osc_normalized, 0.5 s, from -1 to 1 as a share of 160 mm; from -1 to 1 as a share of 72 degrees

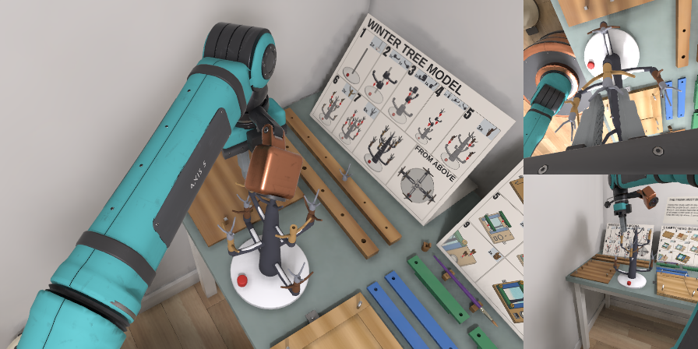R 482 -212 284, -15 -8 -99, 46 -89 0, 18. Base. Camera 16 -215 925, 58 -1 -81, -2 -100 0

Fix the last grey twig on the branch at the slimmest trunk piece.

[0.058, -0.026, 0.197, 0.000, 0.000, 0.000, 0.68, 0.000, 0.000, 0.000]
